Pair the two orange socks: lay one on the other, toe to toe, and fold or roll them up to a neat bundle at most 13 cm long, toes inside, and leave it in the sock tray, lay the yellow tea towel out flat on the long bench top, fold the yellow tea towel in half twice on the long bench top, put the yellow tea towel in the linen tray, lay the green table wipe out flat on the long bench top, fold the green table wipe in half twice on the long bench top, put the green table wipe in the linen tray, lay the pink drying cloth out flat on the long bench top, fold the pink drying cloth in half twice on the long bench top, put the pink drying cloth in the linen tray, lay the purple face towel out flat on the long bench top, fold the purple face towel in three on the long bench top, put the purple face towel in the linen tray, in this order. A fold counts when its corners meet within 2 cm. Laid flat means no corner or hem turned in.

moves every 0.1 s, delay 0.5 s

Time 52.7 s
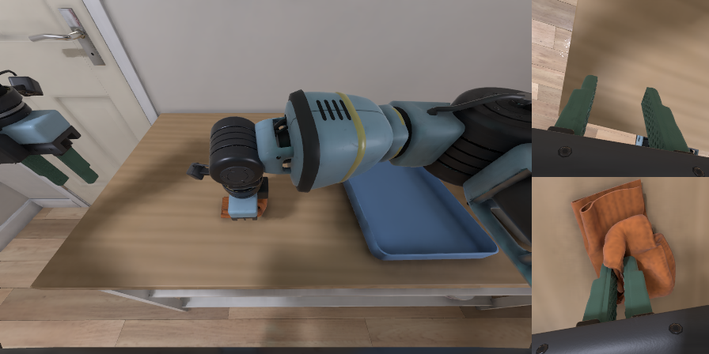C549 R492591309499598522497478598009e568533298 L411564307500600500600500509045e363524249 E500549

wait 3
R501502502
R502496502
R503489503
R504482503
R506479502
R507478502501500499500
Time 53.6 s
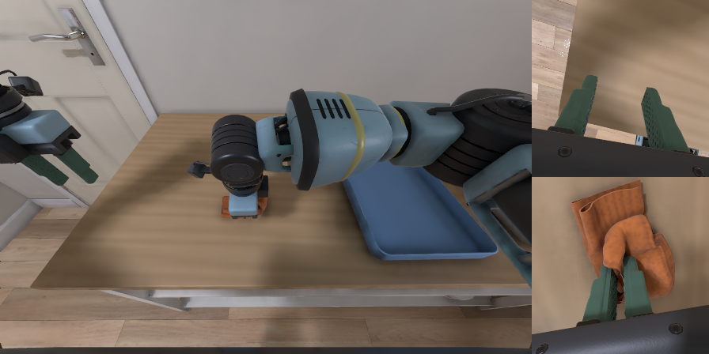C549 R492590309499598522497478598009e568533298 L411564307500600500600500509045e363524249 E500549

R508479502503500499500
R510480502504500500500
R512481503504500500500
R514483503503500500500e514487496
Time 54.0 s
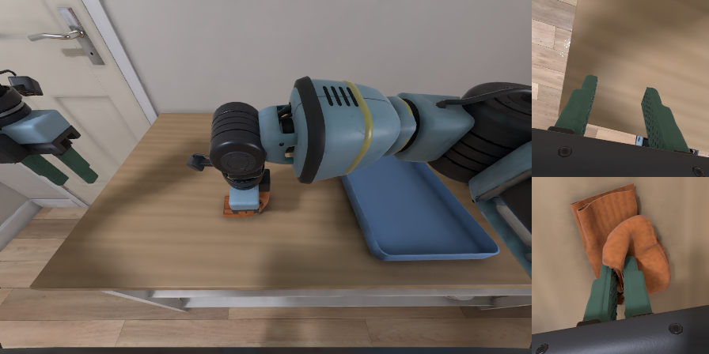C549 R493585310499598521497479598008e570529297 L411564307500600499600500509045e363524249 E500549

R516485503503500500500
R517486503504500500500
R514490503503500500500
R509494502502500500500
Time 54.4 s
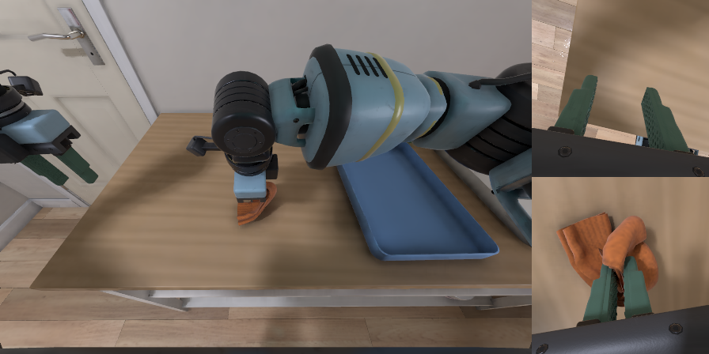C549 R498575311499597526497474597008e574525296 L411564307500600500600500509045e363524249 E500549

R504497501
hold
R500500500
hold
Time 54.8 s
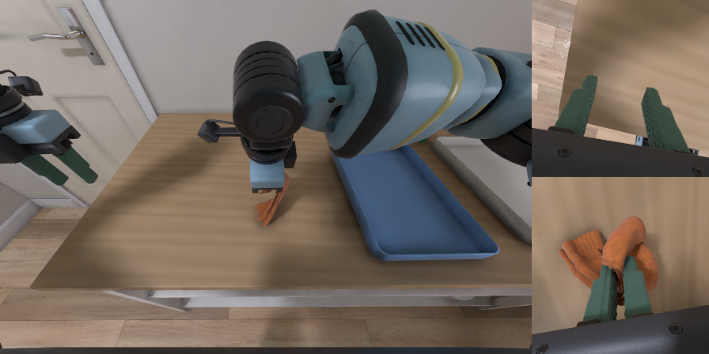C549 R504569312499595530497470595008e581521294 L411564307500600500600500509045e363524249 E500549

hold
hold
hold
hold
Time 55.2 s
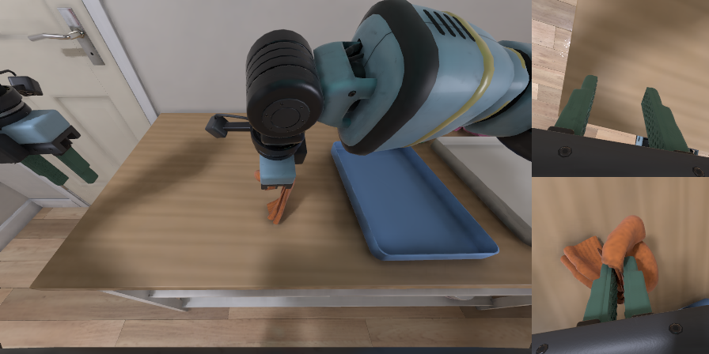C549 R505569312499595531497469595008e582520294 L411564307500600499600500509045e363524249 E500549

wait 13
R505493501
R510485502499500500500
R516480503498500500500
R519479503498500500500
R521479503498500500500
R524481504498500499500
R527485505498500499500e522494490
R529489505
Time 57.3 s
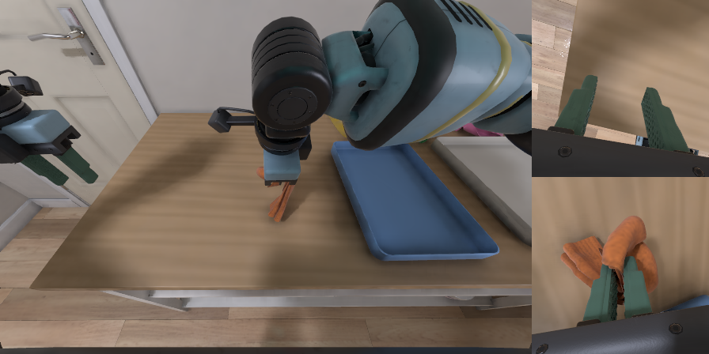C549 R509563313499595530497470595008e586518293 L411564307500600500600500509045e363524249 E500549

R530492505499500500500
R531494506
R531495506
R531495505
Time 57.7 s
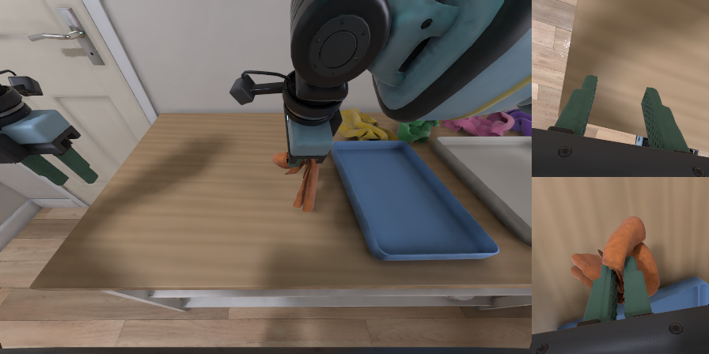C549 R520555315499596527497473596008e594515289 L411564307500600499600500509045e363524249 E500549

R532496504e524501485
R533498504
R532500505
R531502505
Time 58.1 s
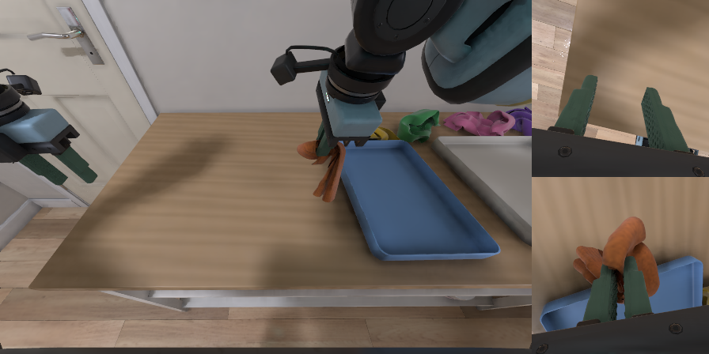C549 R531552317499596526497474596008e605516284 L411564307500600500600500509045e363524248 E500549

R531502505
R532503504
R531506503
R529509502e518505482
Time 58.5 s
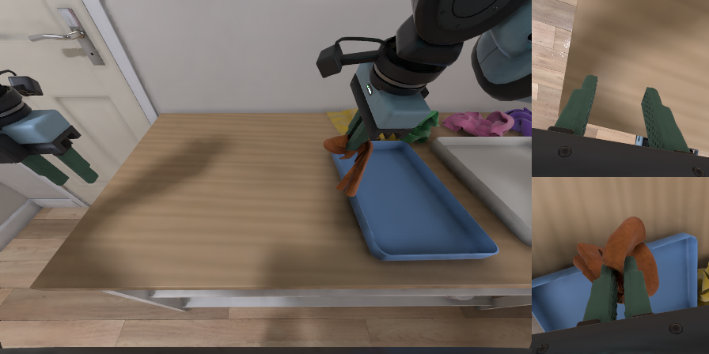C549 R545551319499596526497474596008e615519278 L411564307500600500600500509045e363524249 E500549

R523517501
R516524500
R509523500
R505516500
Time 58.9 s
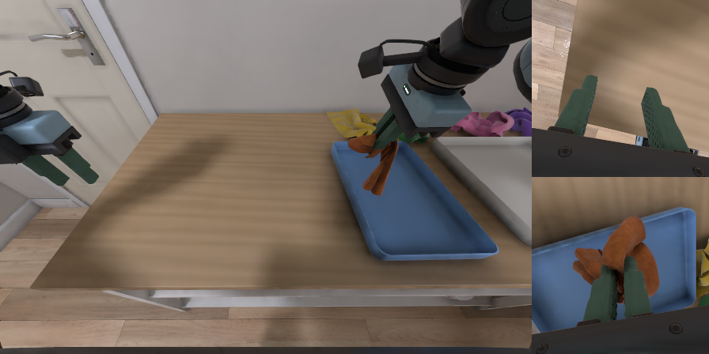C549 R560553321499596526497474596008e624523271 L411564307500600500600500509045e363524249 E500549

R504511499
R504508498
R505509498
R505510498
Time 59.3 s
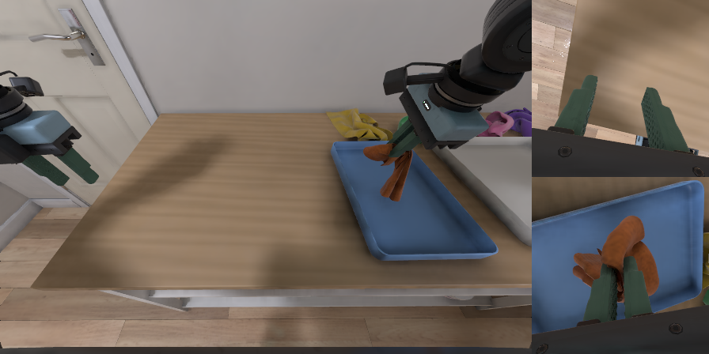C549 R568561321499597526497474596008e629527265 L411564307500600500600500509045e363524249 E500549

R507511497
R508511496499500500500
R508511496497500500500
R509510497496500500500
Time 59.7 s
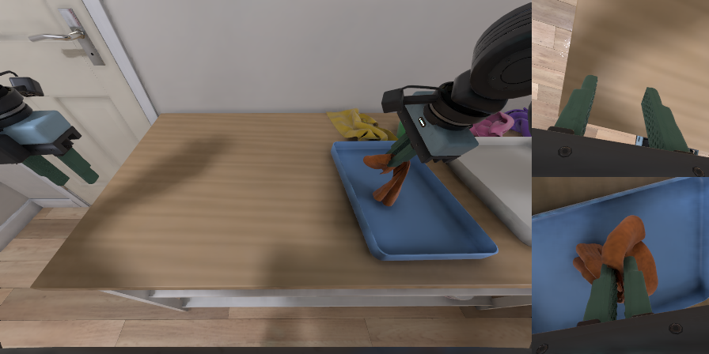C549 R570565321499596526497474596008e631529264 L411564307500600499600500509045e363524249 E500549

R509510496496500500500
R509509495496500500500
R507507496497500500500
R505504498498500500500
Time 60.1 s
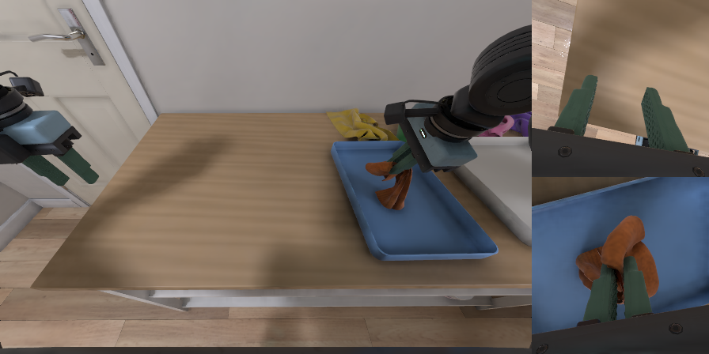C549 R573570319499597525497475597008e633531261 L411564307500600500600500509045e363524249 E500549

hold
hold
R500500500
hold
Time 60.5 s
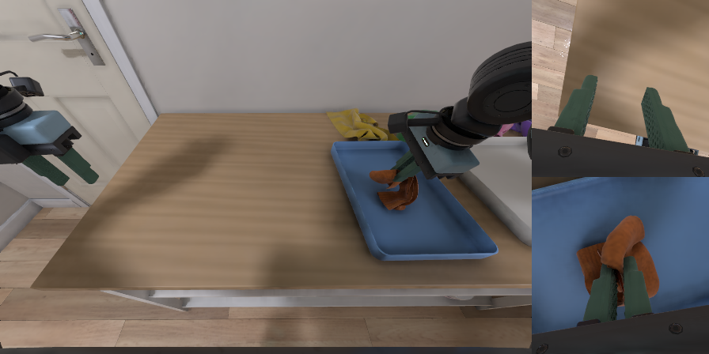C549 R576574317499598519497481598008e635533259 L411564307500600500600500509045e363524249 E500549

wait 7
R503502499
R506503499
R509506499
R511507499
R511509499
R510509498
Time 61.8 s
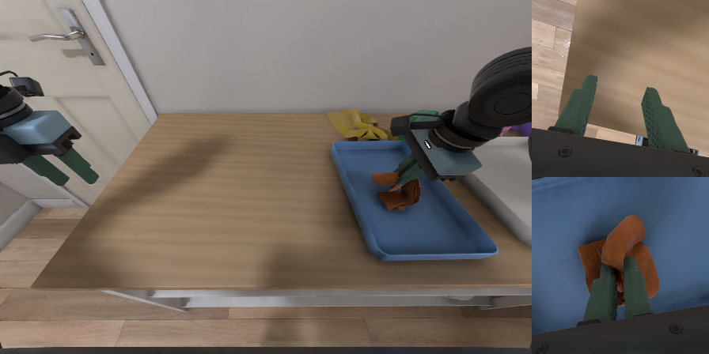C549 R577575317499598518497482598008e635533258 L411564307500600499600500509045e363524249 E500549

R509510498
R508510498
R507511498
R506511498
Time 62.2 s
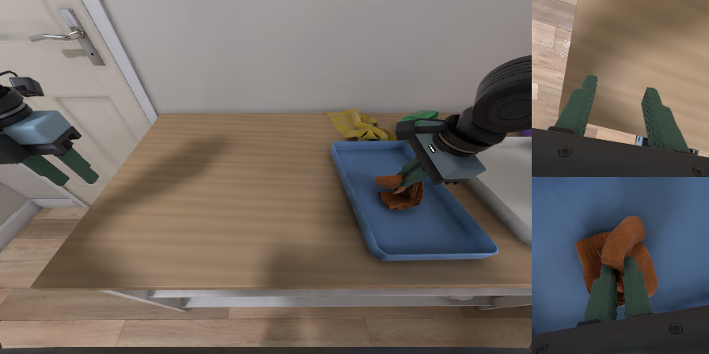C549 R581578317499598518497482598008e637535255 L411564307500600499600500509045e363524249 E500549

R505512499
R504512499
R503510499
R502507499
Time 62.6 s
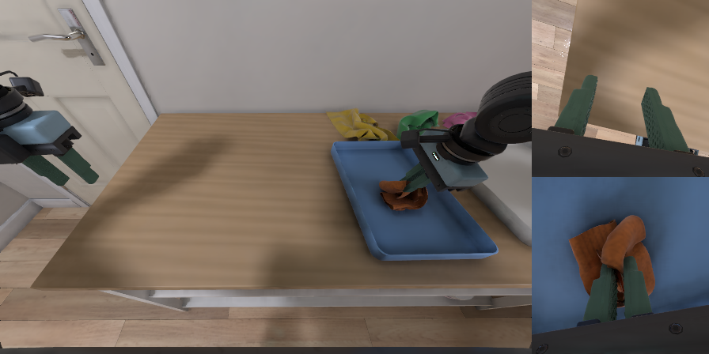C549 R585582316499598518497482598008e639537252 L411564307500600499600500509045e363524249 E500549

hold
hold
hold
hold
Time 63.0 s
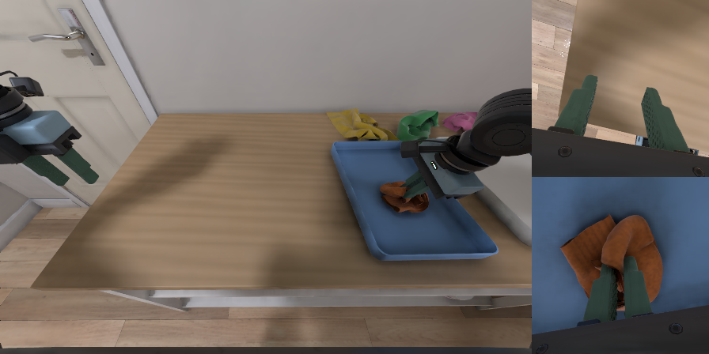C549 R587587315499598518497482598008e640538250 L411564307500600499600500509045e363524249 E500549

hold
R500501499499500500515
R500501498
R500501497
R500500496500500500509
R500499495
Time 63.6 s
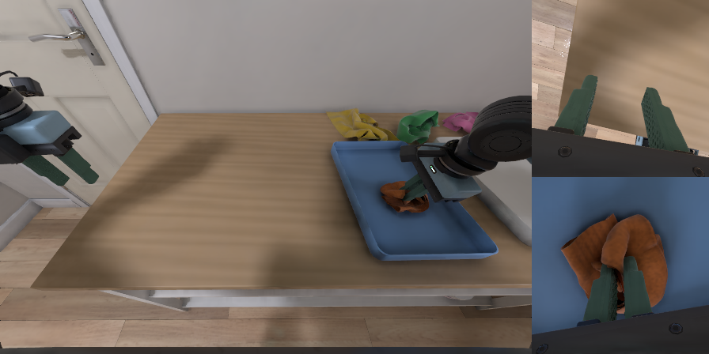C549 R588588315499598518497482598008e640538250 L411564307500600500600500509045e363524249 E500549

R500497495500500500506
R500494495
R500491496e501494498
R500485496
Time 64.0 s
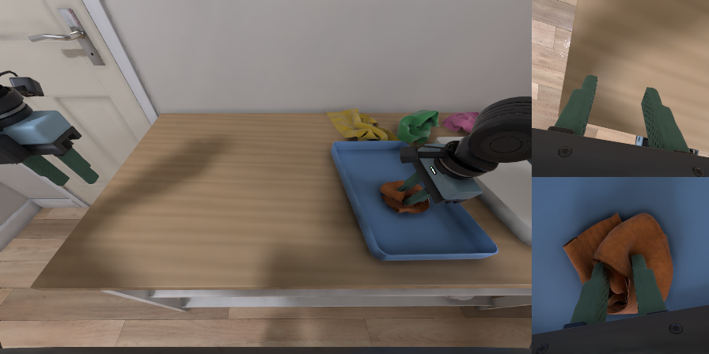C549 R588588314499598518497482598032e640539249 L411564307500600499600500509045e363524249 E500549

R500479496
R500473496500502501500
R501469498499505502505
R502470501497510503500
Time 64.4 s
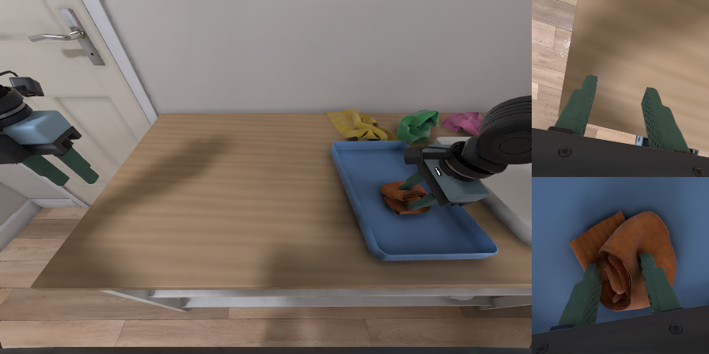C549 R588584311499598518497482598038e641536248 L411564307500600499600500509045e363523248 E500549

R502475503496513505500
R505478506497515506500
R508479507497515506507
R509480510496515506500
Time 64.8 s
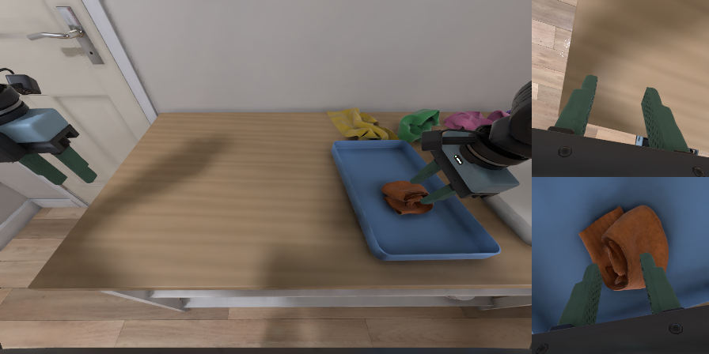C549 R588572310498599517503483599043e641533247 L411563307500600500600500509045e363524249 E500549

R510483512496515506500e497492505
R512488515497515506500
R513492517497514505500
R510497515497511504500
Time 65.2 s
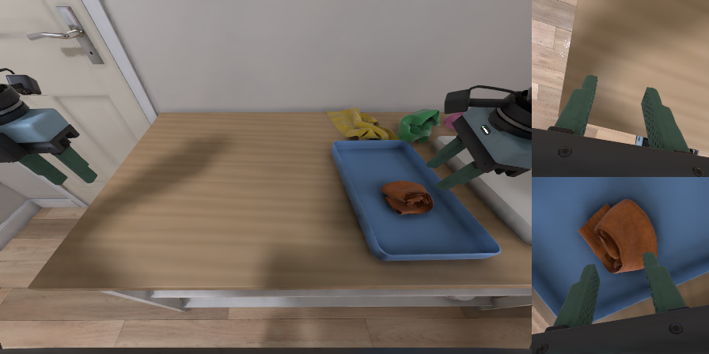C549 R590564312493599513523489597050e640531249 L411563307500600499600500509045e363524248 E500549

R506498511499507503500
R503499505500504501500
R501500502
R500500501500500500500
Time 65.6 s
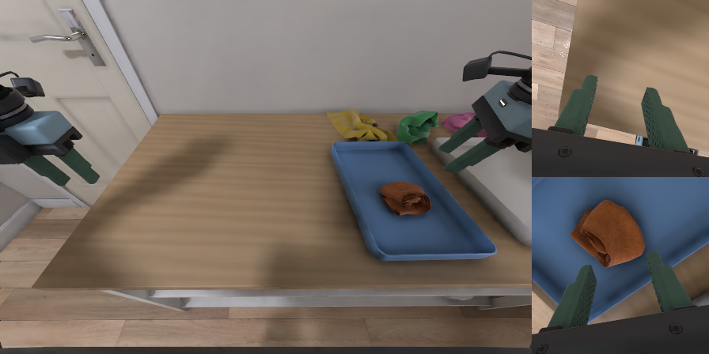C549 R595559318487599510545497589050e638530252 L411565307500600499600500509045e363524249 E500549

hold
hold
R499501498499504499500
R498502497499509499495
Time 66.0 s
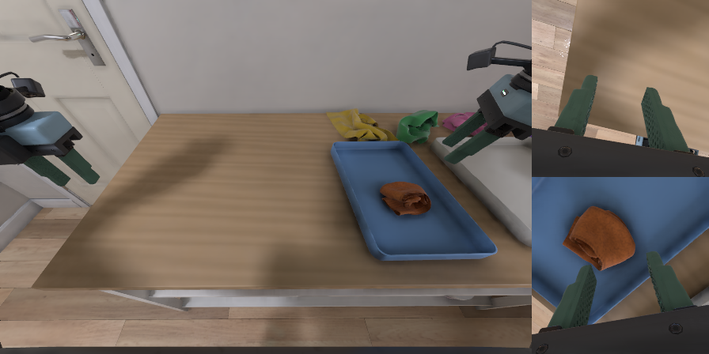C549 R596559321485598510551499586050e638530253 L411565307500600500600500509045e363524249 E500549

R497503496498513499500
R497504495498516499500
R497505495497517498500
R497505495497517498494
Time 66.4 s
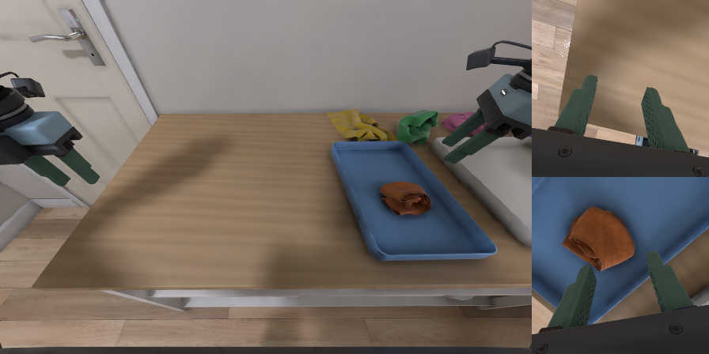C549 R596559321486599509553500585050e638530253 L411565307500600500600500509045e363524249 E500549

R496504495497517499500
R496504494498518499500e500497499 Le500501500
R496504494498518499500
R496503494497517498494
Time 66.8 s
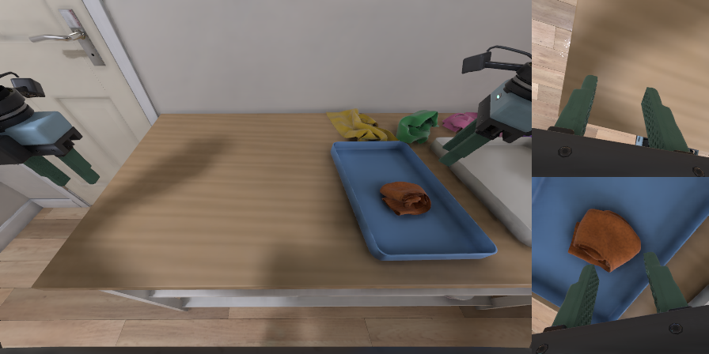C549 R594560319490599509570501571045e638530253 L411565307500600500600500509045e363524249 E500549

R496504495497517498500
R496505495497517499500
R496504494497517499500
R496504494497517499493
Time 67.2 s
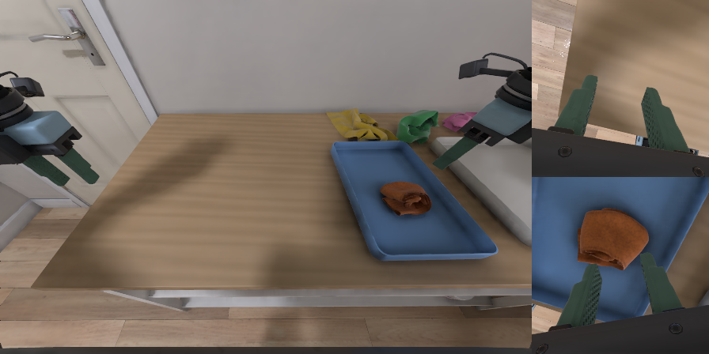C549 R592562317494600508587501550039e638529253 L411564307500600499600500509045e363524249 E500549

R496504494498517498500
R497504495498516498500
R497503496498513499500
R498502497498509500500
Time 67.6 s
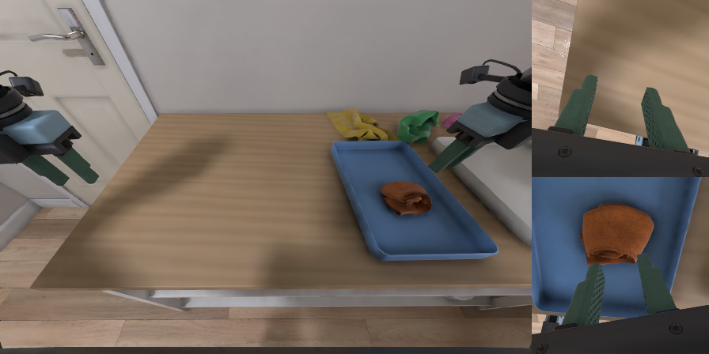C549 R590564314498600504597501523027e637529254 L411564307500600500600500509045e363524249 E500549

hold
hold
hold
R499503506e498497503
